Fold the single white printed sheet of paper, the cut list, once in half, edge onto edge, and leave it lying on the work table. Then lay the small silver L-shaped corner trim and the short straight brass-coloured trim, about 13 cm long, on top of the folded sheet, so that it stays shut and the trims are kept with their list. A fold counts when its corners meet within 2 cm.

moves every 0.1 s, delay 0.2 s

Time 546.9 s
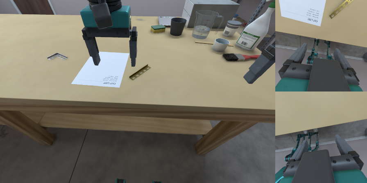C548 R588552309500600500600500494094e628509249 L483547323500600500600500495094e413502303

hold
L499501503500498500500
L496503507500494500500
L492507514500487500500
L489510521500481500500
L487513526500476500500
L485514528500474500500
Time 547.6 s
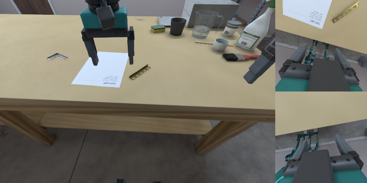C548 R588552309500600500600500495094e628509249 L480550329500600500599500513094e412503303

L484514530500473500500
L484515531500472500500
L485515531501472500500
L485515530501472500500
L484514530501472500500
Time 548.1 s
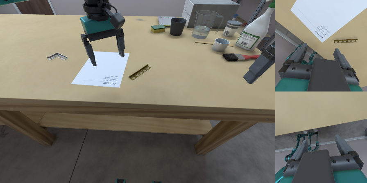C548 R588552309500600500600500495094e628509249 L472558345500600499579500562094e411508304

L484514530500473500500e505505503
L484515530500473500500e507505504
L485514530501472500500e510506506
L485516529501474500500e511507506
L486519527500479500500
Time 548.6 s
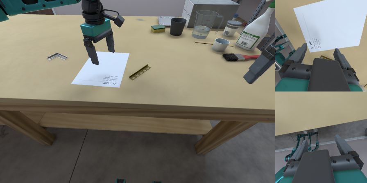C548 R588552309500600500600500495094e628509249 L463566362500600500535500593094e415511306

L488522523500485500500
L491524518501492500500
L494521512501497500500
L497515507
L499508504
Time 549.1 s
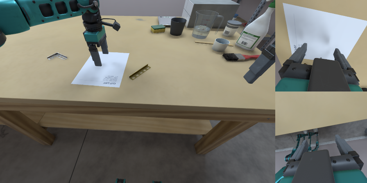C548 R588552309500600500600500495094e628509249 L457577373501600500511500599094e421518309

hold
L500501500
hold
hold
L500506499
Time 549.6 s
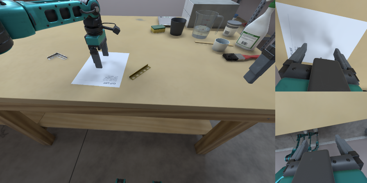C548 R588552309500600500600500495094e628509249 L456580374500600500511500599094e421519310

L501517499
L501522499
L501520500
L501515500
L501513500
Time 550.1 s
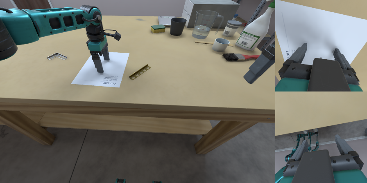C548 R588552309500600500600500495094e628509249 L457586374500600500511500599094e422522310

L501511500
L500509500
L500507500
L501506500500499500494
hold
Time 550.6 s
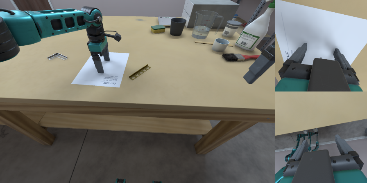C548 R588552309500600500600500495094e628509249 L457587374500600500511500599094e422523310

hold
L500505500
L500505500500500500490
L500505500500500500490
hold
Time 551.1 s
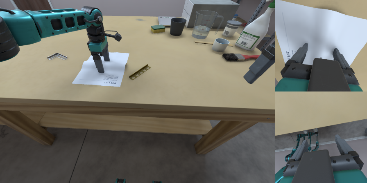C548 R588552309500600500600500495094e628509249 L457586374500600500511500599080e422522310

hold
L499506500500500500493
hold
L499506500500500500490
hold
hold
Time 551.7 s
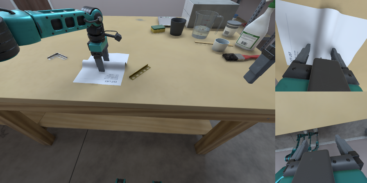C548 R588552309500600500600500495094e628509249 L457587374500600500511500599068e422522310

L499505500
L499505500500500500492
hold
L499506500500500500497
L499506500500500500490
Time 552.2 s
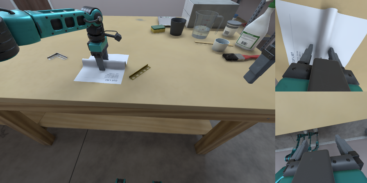C548 R588552309500600500600500495094e628509249 L457587374500600500511500599056e422522310

hold
L499506500500500500509
hold
hold
hold
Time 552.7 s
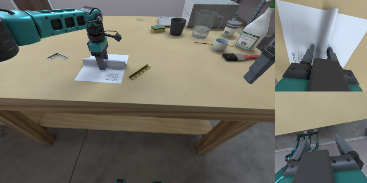C548 R588552309500600500600500495094e628509249 L457587374500600500511500599055e422522310

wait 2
L499500500500500500490
L499500499500500500490
L499496500500500500490
L500491500500500500490
L501488500500500500490
L500487500500500500490
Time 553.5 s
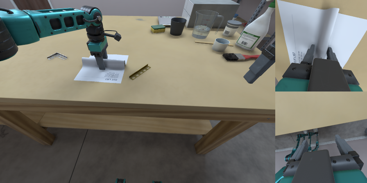C548 R588552309500600500600500495094e628509249 L457585374500600500511500599045e422521310

L500486500500500500490
L500486500501500500490
L500488500504500500490
L499488500507500499490
L499484499511500498492
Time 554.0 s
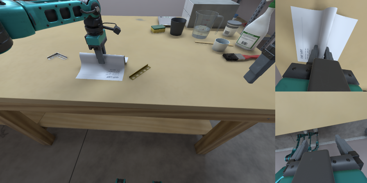C548 R588552309500600500600500495094e628509249 L457578374500600501511499599021e420518309

L500480499516500498493
L500478498518500498500
L500479496518500498500
L500480496518500498497
L500482496518500498500
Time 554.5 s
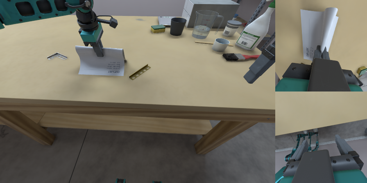C548 R588552309500600500600500495094e628509249 L457568373503596528510472595007e405512302

L499485495517500498500
L499487494517500498500
L499492492518500498500
L499498490518500498500
L498505487516500498500
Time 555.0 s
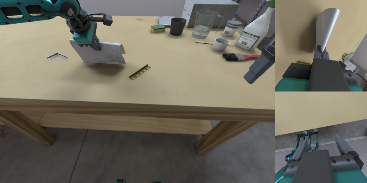C548 R588552309500600500600500495094e628509249 L456559370506581559509441580006e393511293

L498511484512500498500
L498520481507500499500
L498528479503500500500e491512492
L498531481e493512494
L498530485e496511497
